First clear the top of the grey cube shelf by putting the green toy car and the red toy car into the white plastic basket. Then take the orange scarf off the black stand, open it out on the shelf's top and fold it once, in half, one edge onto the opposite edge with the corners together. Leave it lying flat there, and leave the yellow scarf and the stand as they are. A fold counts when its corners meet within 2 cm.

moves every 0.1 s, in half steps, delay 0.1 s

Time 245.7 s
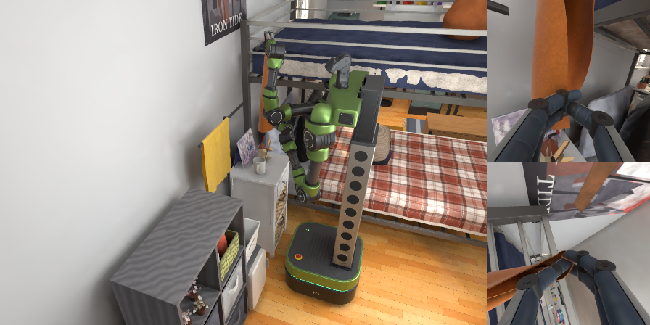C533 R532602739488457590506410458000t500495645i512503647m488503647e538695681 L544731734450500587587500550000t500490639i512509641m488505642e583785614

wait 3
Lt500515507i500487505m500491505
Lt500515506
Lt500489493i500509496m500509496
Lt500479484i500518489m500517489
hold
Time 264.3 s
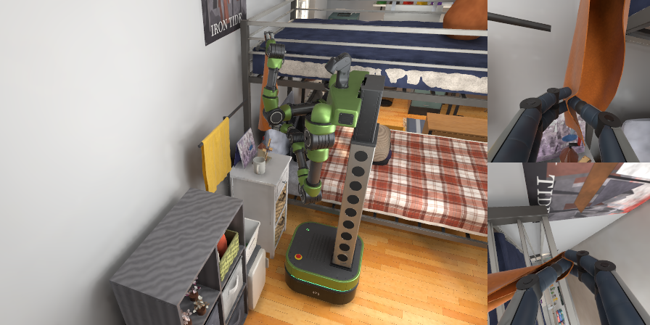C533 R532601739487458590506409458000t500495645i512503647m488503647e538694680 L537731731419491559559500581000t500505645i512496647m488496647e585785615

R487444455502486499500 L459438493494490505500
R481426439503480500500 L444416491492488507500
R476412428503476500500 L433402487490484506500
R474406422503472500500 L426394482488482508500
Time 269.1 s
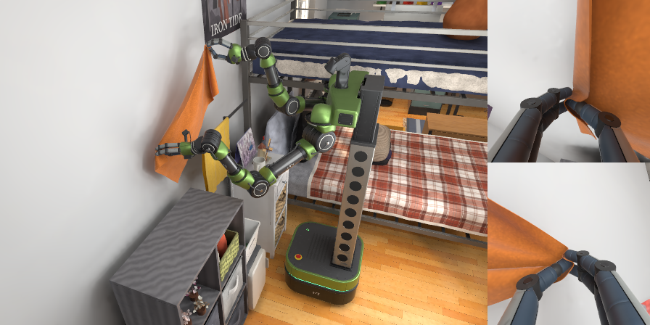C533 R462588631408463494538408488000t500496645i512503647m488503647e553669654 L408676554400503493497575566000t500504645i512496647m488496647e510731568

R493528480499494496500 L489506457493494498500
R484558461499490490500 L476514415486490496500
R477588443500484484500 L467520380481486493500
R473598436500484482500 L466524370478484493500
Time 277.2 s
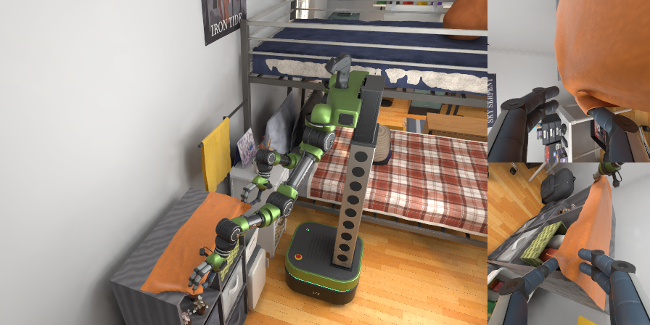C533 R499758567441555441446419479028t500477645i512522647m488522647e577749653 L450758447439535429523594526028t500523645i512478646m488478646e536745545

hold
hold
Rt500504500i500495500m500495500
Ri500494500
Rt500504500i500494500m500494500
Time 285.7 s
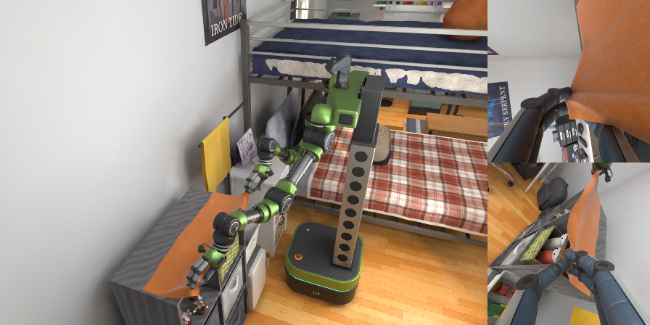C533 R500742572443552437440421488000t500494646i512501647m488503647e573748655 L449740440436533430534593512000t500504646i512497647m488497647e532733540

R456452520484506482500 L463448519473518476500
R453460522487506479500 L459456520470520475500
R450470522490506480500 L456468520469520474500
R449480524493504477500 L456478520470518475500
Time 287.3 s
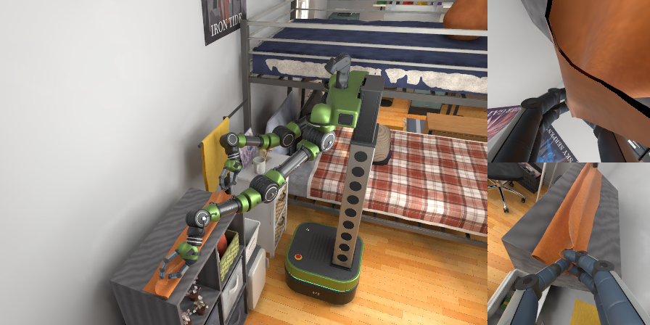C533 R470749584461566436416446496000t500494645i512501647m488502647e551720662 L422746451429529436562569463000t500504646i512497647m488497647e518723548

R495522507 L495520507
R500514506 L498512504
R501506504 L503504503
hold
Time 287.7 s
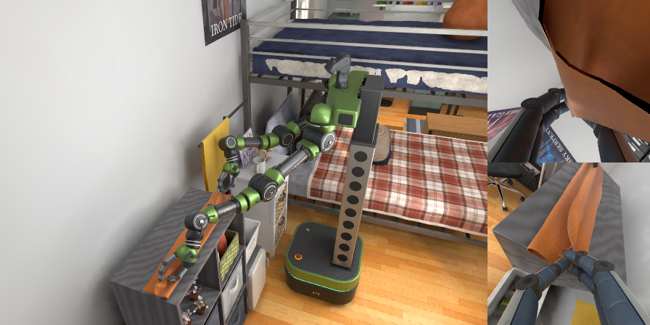C533 R468752585461566436416446496000t500494645i512501647m488502647e550720662 L420749451429530436562569463000t500504646i512497647m488497647e517721548

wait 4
Rt500527482i500479487m500478487 Lt500473481i500521487m500521487
R504496502t500506493i500499495m500498495 Lt500495494i500502496m500502496
R503494500t500484499i500516499m500519499 Lt500518499i500483499m500481499
R502492496t500477501i500522500m500525500 L503494503500500503500t500524500i500476500m500480500
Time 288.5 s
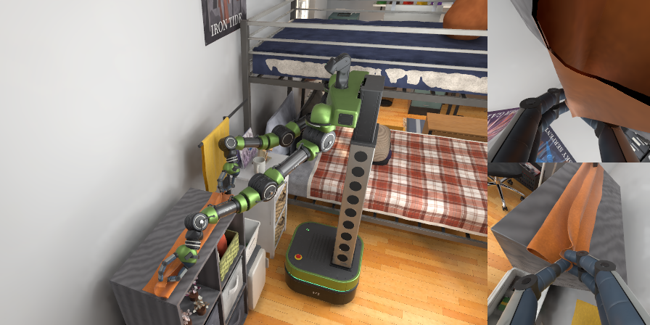C533 R468752585461566436416446496000t500493643i512504645m488506645e550719662 L420749451429530436562569463000t500506643i512495645m488494645e517721548

R499490493500500503500t500473502i500528501m500526500 L500496506t500528502i500473501m500473501
R496488490501500504500t500486501i500517501m500514500 L498496510501500504500t500515501i500485501m500485501
R488490492502500509500t500496500i500508500m500505500 L492496512502502509500t500505500i500495500m500493500
R480488496502500511500 L486496518503502513500t500499500
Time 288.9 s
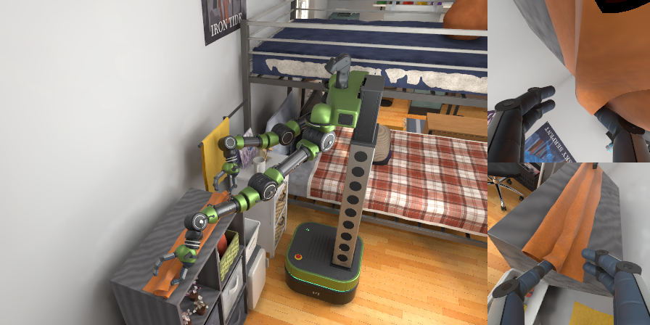C533 R467751583460565436417445496042t500470645i512528646m488529646e549715661 L419749452428528436560571464042t500531645i512471646m488471646e517721548

R473490502503502516500 L477494520502504517500i500501500
R471488507503502519500i500499500m500499500 L473492524503504519500
R470484511504502520500 L474488525503504519500
R474480512506502519500 L476482527506502519500
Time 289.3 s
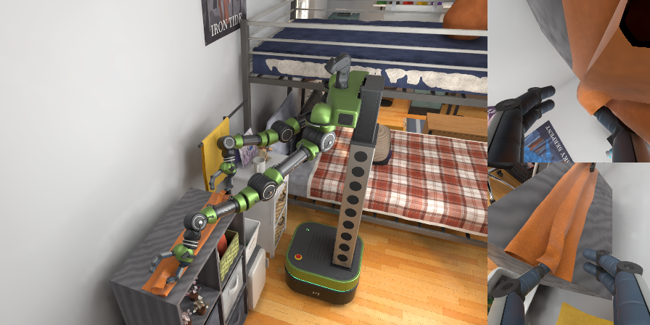C533 R461749583453562438423437495041t500471645i512528646m488528646e549711660 L414748455425522438552577464040t500529645i512472646m488472646e516721549

R481468512506500516500 L481472527508498512500
R491452508505500512500 L487456522509494508500
R507432502505498509500 L505434512508496506500
R524416494507498508500 L523418501507498508500
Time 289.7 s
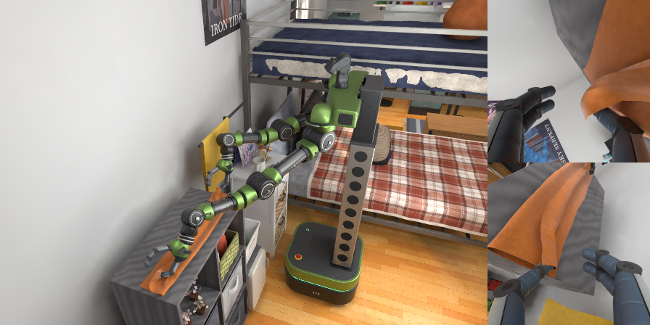C533 R457742584448561440428431493040t500471645i512528646m488528646e548709660 L411742458425520437548582469040t500529645i512472646m488472646e515720551

R549406486507498508500 L548406487505500509500
R568402477505500509500 L567398479504500510500
R585408473502502511500 L584402471502500511500
R594416468501502513500 L594410468502500511500
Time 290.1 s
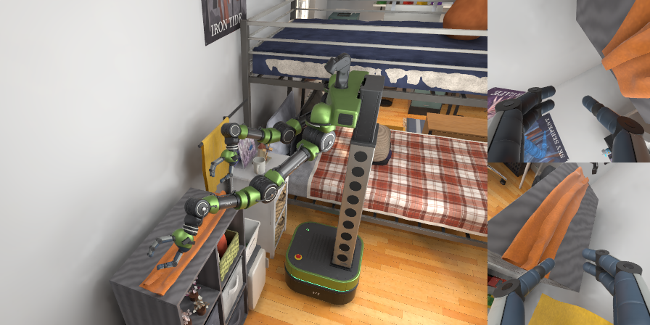C533 R467726581446560441431428490040t500471645i512528646m488528646e552714656 L420726455424518438543585471040t500529645i512472646m488472646e519726548

R597432468493504517500 L594428468504500510500
R593448469485504519500 L587444469502500509500
R575468477482504516500 L570464476
R554478482486504512500 L549476483
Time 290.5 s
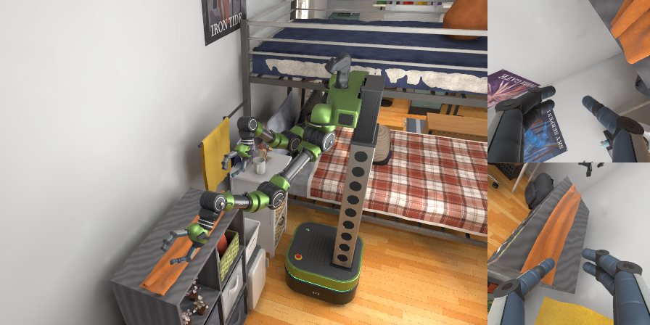C533 R482716575439550439439421496040t500471645i512528646m488528646e560726652 L435716449423515438539588473040t500529645i512472646m488472646e526731544

R529488491 L527486492
hold
hold
hold
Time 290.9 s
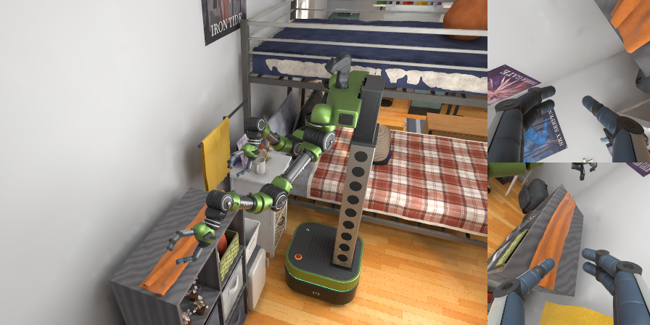C533 R485715574437547439441419499040t500471645i512528646m488528646e562729651 L438714448423515438539588472040t500529645i512472646m488472646e527731543

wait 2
R498492510497500500500t500504500i500496500m500496500 L508498515501500502500t500496500i500504500m500504500
R490484519496500501500 L509498529503498503500
R478472535493500504500t500504500i500496500m500496500 L514500552505498506500t500496500i500504500m500504500
R467464550491502505500t500501500i500500501m500500501 L517502571508496509500t500496500i500504500m500504500
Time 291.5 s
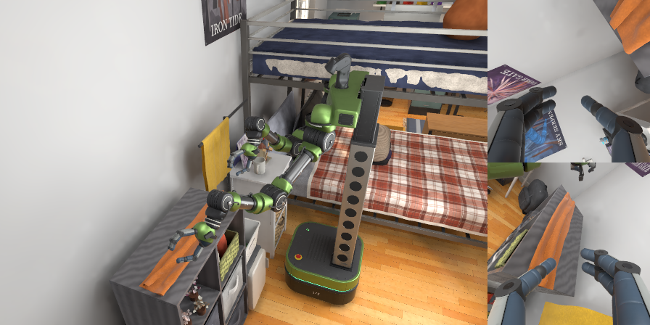C533 R484714576437546438441419501034t500474645i512525646m488525646e561729653 L439714451423514438538589473034t500526645i512475646m488475646e528735545

R457458570488504508500t500508498i500494499m500494499 L521508593512496511500t500496500i500504500m500504500
R453458586487506509500t500502500i500498500m500497500 L521510612515496514500t500500501i500499500m500499500
R455466601486508512500t500508498i500493498m500493498 L523516623516496515500t500492498i500505499m500506499
R463478610488510513500t500498501i500501500m500501500 L523518629516494515500t500499500i500502500m500502500
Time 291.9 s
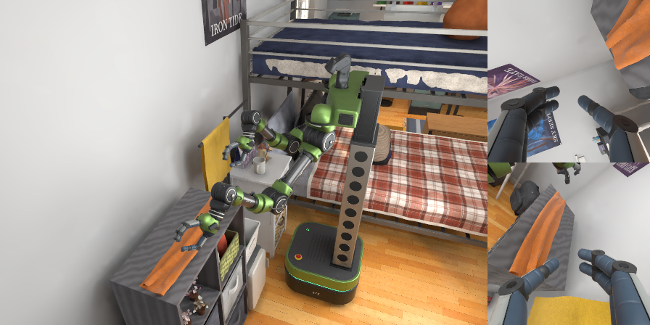C533 R476707587433539437445417507026t500478644i512521646m488521646e556730660 L442716467424514437533593481028t500523646i512478646m488477646e530746553

R475492617489512515500i500501501m500501501 L524520631516494515500t500492498i500505499m500506499
R489506621492512515500 L523520632516494515500t500502501i500500501m500500501
R503518622493514517500 L525522632516496515500
R516528622493514517500 L525522632516496515500
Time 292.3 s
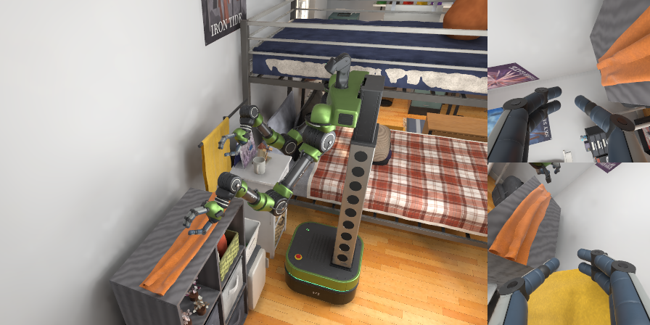C533 R472706608426529439453413516028t500477645i512522647m488522647e556741671 L445720489425513435525596491020t500518645i512481646m488481646e533758565

R529536618496516517500 L527522631517496517500
R537542614498516515500 L526522629517494517500
R547548608502518514500 L526522629519494515500
R554552601503518513500 L527522631518496514500
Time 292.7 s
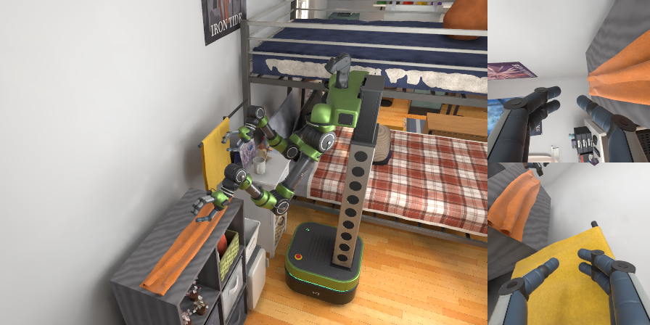C533 R476712628418520446463410522028t500477645i512522647m488522647e564756682 L450724511426512434516599501023t500521645i512480647m488480647e537767577

R563556593508518512500 L527522631518496514500
R567556588509520511500 L528522629516496515500
R563552575509518508500 L531520630516496515500
R557546562508516506500 L533520628516496515500
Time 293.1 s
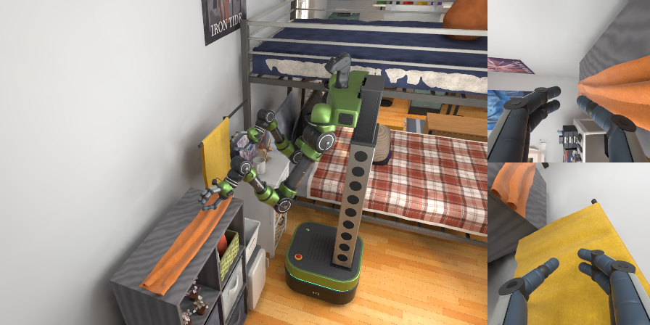C533 R486722644412516456472407522028t500477645i512522647m488522647e578769689 L454728533426513434507599511023t500521645i512480647m488480647e543773588

R542534545507512505500 L534520627518496514500
R531524532505508503500 L534522627518498514500
R519512518 L539520626519498513500
R509504508503502500500 L541522626519500513500
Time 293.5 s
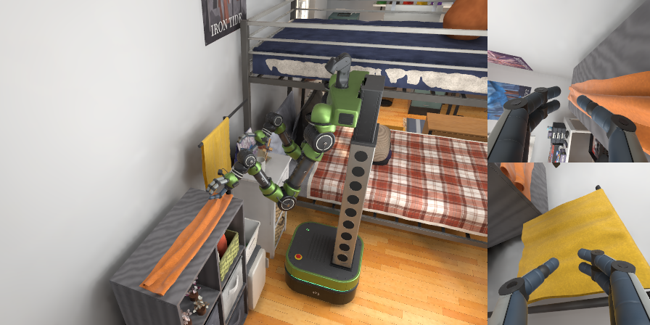C533 R493727652409515462476405520028t500477645i512522647m488522647e585774692 L460732555427513433498598522023t500521645i512480647m488480647e551778599

R505500503 L543520625521500511500
L545524621519502510500
L543526609519502507500
L539532593520504504500
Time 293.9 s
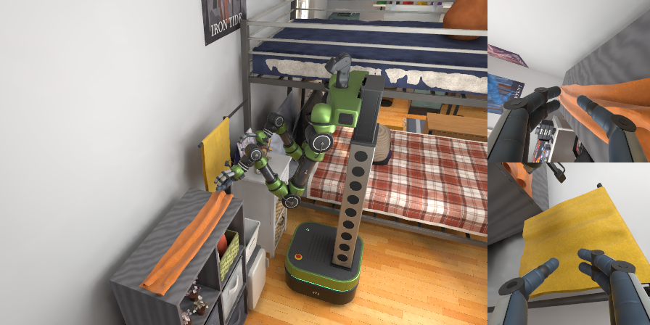C533 R493728653408516463476405519028t500477645i512522647m488522647e585774692 L467736576426516435492594533023t500521645i512480647m488480647e560782606

L531540571520508498500
L522548550519510494500
L515550527515510492500
L509546511511510491500
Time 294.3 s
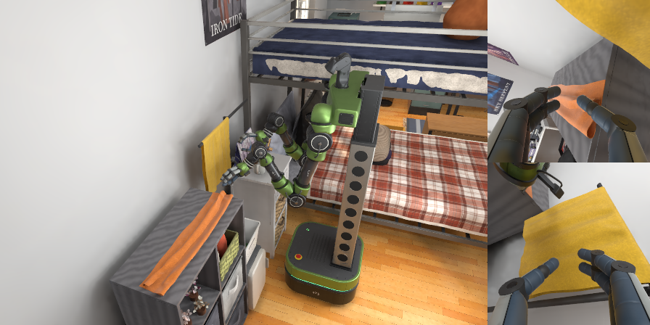C533 R493728653408516463476405519028t500477645i512522647m488522647e585774692 L472744588423524441494590544023t500521645i512480647m488480647e567784607

L504536502509510492500
L503526500
L503514500503504497500
hold
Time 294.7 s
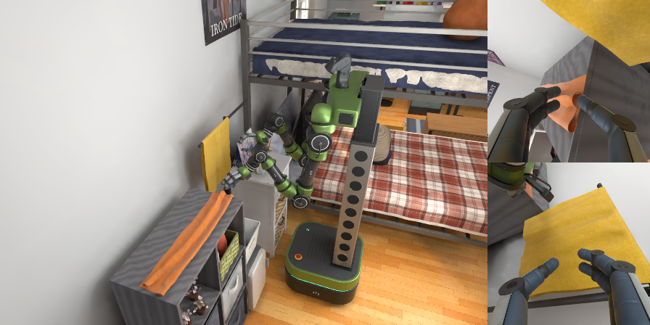C533 R493728652408516463476405519028t500477645i512522647m488522647e585774692 L472750589422530446500588548023t500521645i512480647m488480647e571784606

hold
L503498500
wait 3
L499498493503500500500
L495498486504502499500
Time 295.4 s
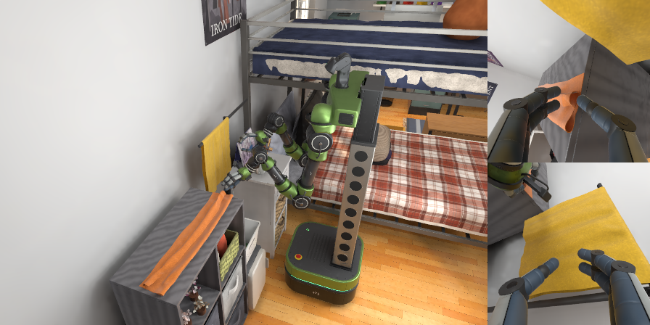C533 R493728652408516463476405519028t500477645i512522647m488522647e585774692 L472751589422530446501588548023t500521645i512480647m488480647e571784606

L492498475506506500500
L489498472508512501500
L491498471508516501500
L491496471506516500500
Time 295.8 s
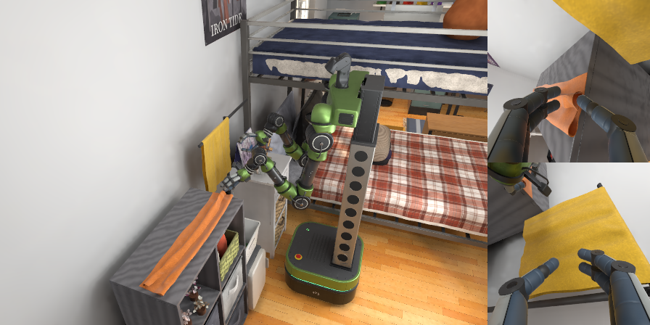C533 R493728652408516463476405519028t500477645i512522647m488522647e585774692 L470751585419533451503586551023t500521645i512480647m488480647e569784604

L493494474496516501500
L491492478484516500500
L495492486477514499500
L496494490476512497500
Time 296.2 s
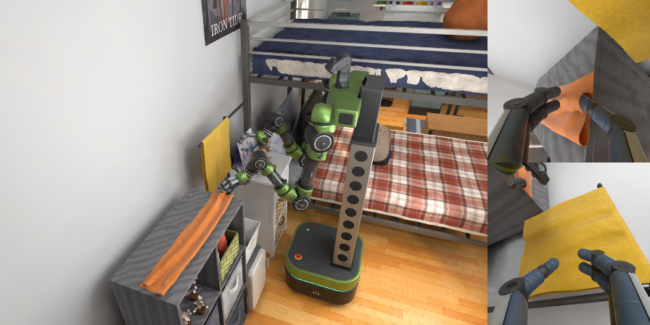C533 R493728652408516463476405519028t500477645i512522647m488522647e585774692 L468750581415531458508587548023t500521645i512480647m488480647e569784602

L498494494476510497500
L496494495475510496500
L496494495469512492500
L495494494464510492500
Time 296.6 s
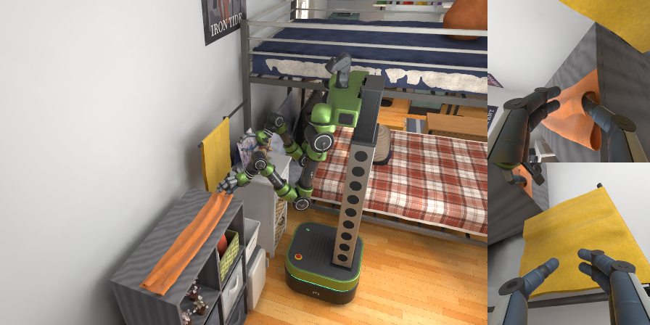C533 R493728652408516463476405519028t500477645i512522647m488522647e585774692 L467749579413527459513593534023t500521645i512480647m488480647e568784602

L496496493465500491500
L495496494472488493500
L496496493483478496500
L495496491492476499500
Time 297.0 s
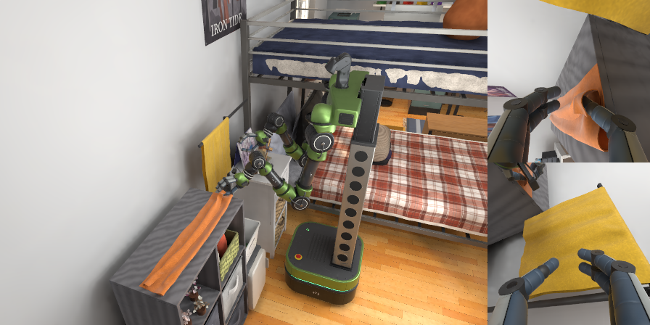C533 R493728652408516463476405519028t500477645i512522647m488522647e585774692 L466749578414523454518597516023t500521645i512480647m488480647e567784604

L497496484504482505500
L496498480514490507500
L495500483506504500500t500501500
L495502488489514491500
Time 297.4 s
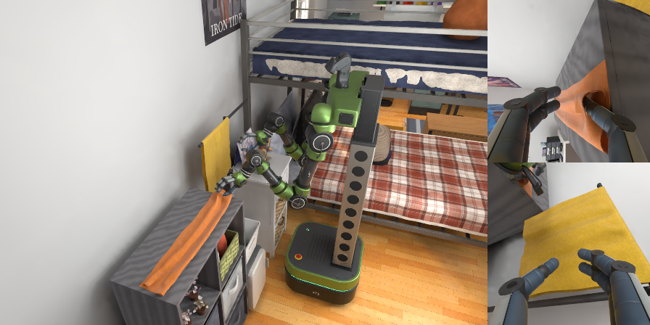C533 R493728653408516463476405519028t500477645i512522647m488522647e585774692 L465748576419523446515597520023t500520645i512480647m488480647e564783603

L496504495474522483500
L496506495466522479500
L498508494465524478500t500502500
L496508493463524479500
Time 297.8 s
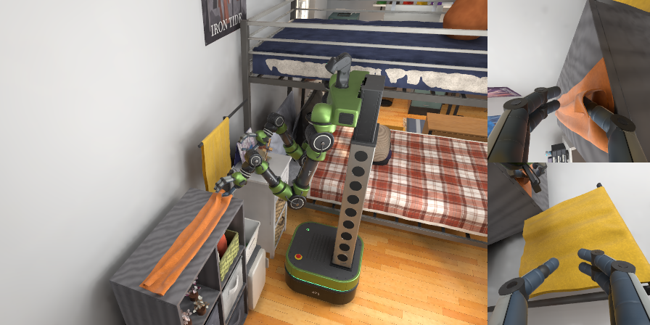C533 R494728653408516463476405519028t500477645i512522647m488522647e585774692 L464748576416525452526596506022t500519645i512480647m488480647e562782603

L496510490463526479500t500504501
R500500497 L496510493463526479500
L497510497463526479500t500505501
R501498502 L497508500464526481500t500505500
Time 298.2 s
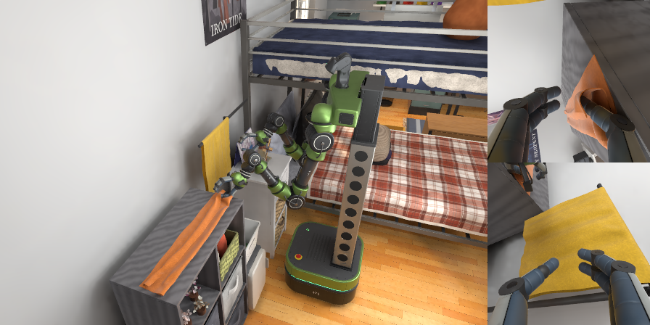C533 R493728652408516463476405519028t500477645i512522647m488522647e585774692 L464749575413529459538591483022t500520646i512480647m488480647e561782603

L497506500464526481500
L497506500464526481500t500504500
L497504500464524481500
L497502500467524481500
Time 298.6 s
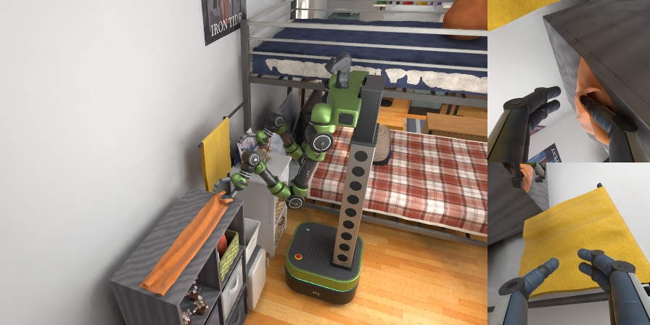C533 R493728653408516463476405519028t500477645i512522647m488522647e585774692 L463750575412532466545580459026t500523646i512480647m488480647e561782603

L496500493474516483500t500499500
L493500483480508483500t500498500
L489502472485502486500t500497500
L488504465488500486500
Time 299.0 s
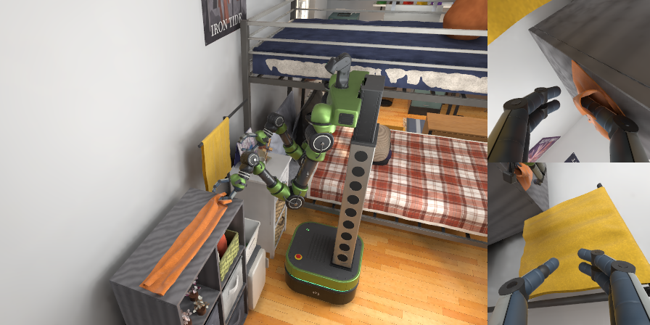C533 R493728653408516463476405519028t500477645i512522647m488522647e585774692 L461750573412537469548567444025t500523646i512480647m488480647e559782603

L487504461491498489500
L488502460494498490500
L488500460494500490500
L493500461494502487500
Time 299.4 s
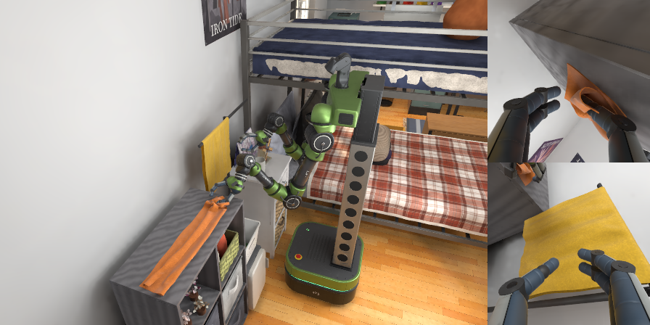C533 R493728652408516463476405519028t500477645i512522647m488522647e585774692 L459752567415541466553560441024t500521646i512480647m488480647e555780601

L492500467
L496500474499500493500
L497498484
hold
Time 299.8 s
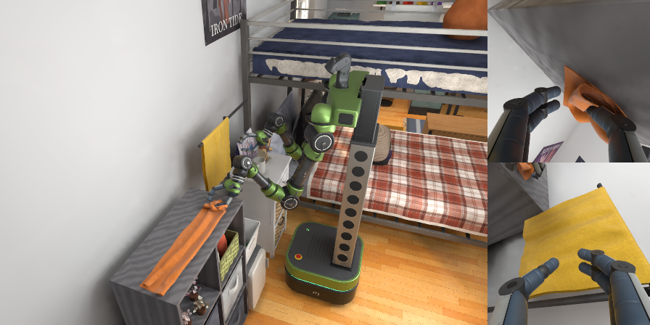C533 R493728652408516463476405519028t500477645i512522647m488522647e585774692 L457752561417545466556556439024t500521646i512480647m488480647e552779599

hold
hold
L505498506
L508498512498500501500
L511496522498500504500
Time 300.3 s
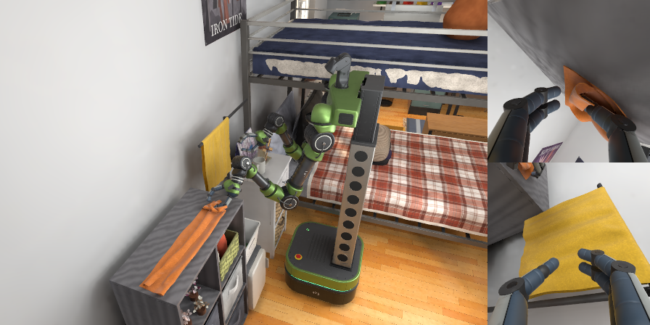C533 R493728652408516463476405519028t500477645i512522647m488522647e585774692 L457752561418545466556556439024t500521646i512480647m488480647e552779599

L515496532497502505500
L519496542497502505500
L522496550497504505500
L523496554497504505500
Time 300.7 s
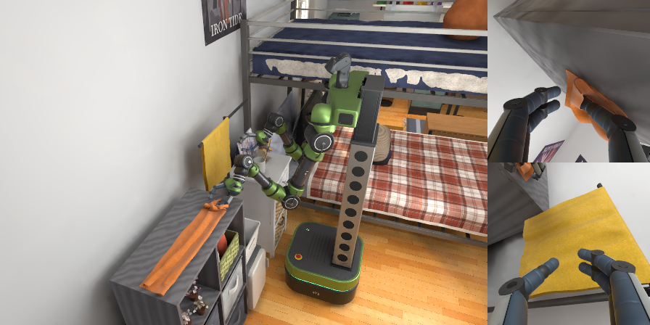C533 R493728652408516463476405519028t500477645i512522647m488522647e585774692 L459752566416543466554557438024t500521646i512480647m488480647e556781602

L523496557495504507500
L522498558494504505500
L522498558494504505500
L523500557497504505500
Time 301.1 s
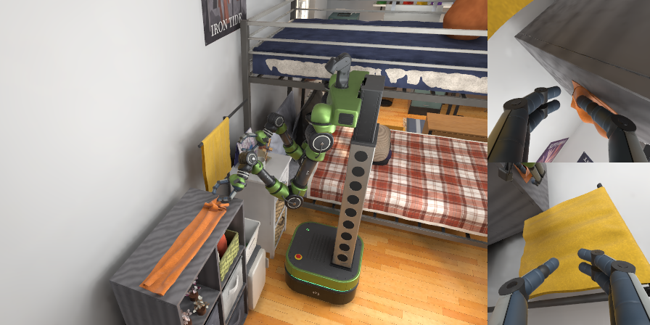C533 R493728652408516463476405519028t500477645i512522647m488522647e585774692 L463751576414539467551556435024t500521646i512480647m488480647e562782605

L523498557498504507500
L525500555499502508500
L526498557501502510500
L526500557501504510500
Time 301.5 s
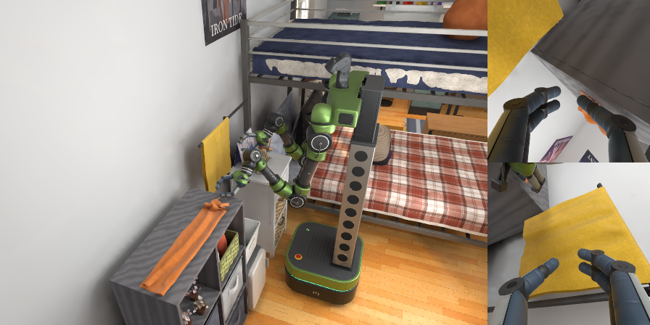C533 R493728652408516463476405519028t500477645i512522647m488522647e585774692 L466751585412535467548558434024t500521646i512480647m488480647e567784607

L526498554499504508500
L522498547498504507500
L520498541498504507500
L516498531
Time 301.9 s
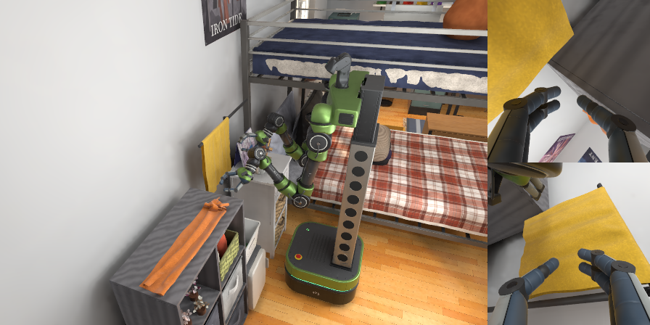C533 R493728652408516463476405519028t500477645i512522647m488522647e585774692 L470751594410531469543560432024t500521646i512480647m488480647e573785608

L511498522
L508498512
hold
hold
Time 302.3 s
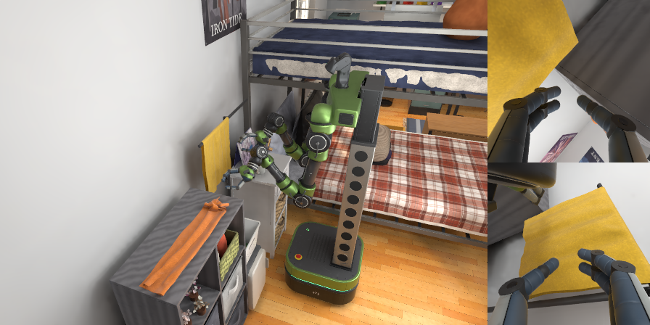C533 R493728652408516463476405519028t500477645i512522647m488522647e585774692 L472751598409529470542560432024t500521646i512480647m488480647e574785608

hold
Ri500499500m500499500 L501498502504500502500t500504500i500496500m500496500
Rt500504499i500496499m500496499 L500500503508500503500t500512500i500488500m500488500
Rt500502500i500498500m500498500 L495500504515500505500t500518500i500483500m500482500
Rt500506499i500495499m500495499 L493502504522502507500t500514500i500486500
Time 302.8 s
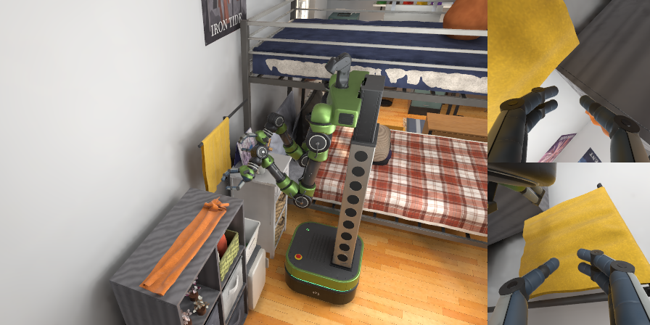C533 R493728652408516463476405519023t500479645i512520646m488520646e585774692 L471752598409529471541563434043t500531646i512470647m488470647e574785608

Rt500499501i500501500m500499500 L490504504532502509500
Rt500499501i500501500m500501500 L487506503539502511500
L486508502543500510500m500499500
L484508500543500510500
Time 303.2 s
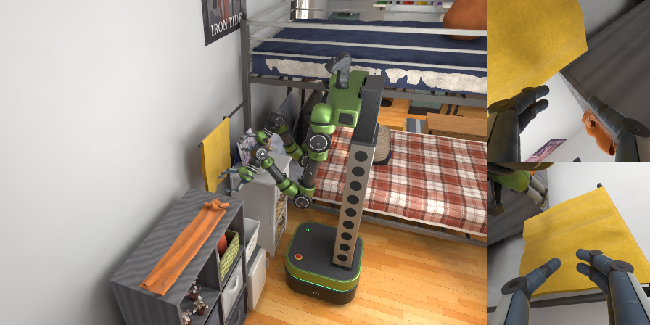C533 R493728652408516463476405519023t500479646i512520646m488519646e585774692 L469753599407529478536578449059t500539646i512463647m488462647e573785607

L484508500545500509500
L485506498545500509500
L486504496546500507500
L486502493545500506500
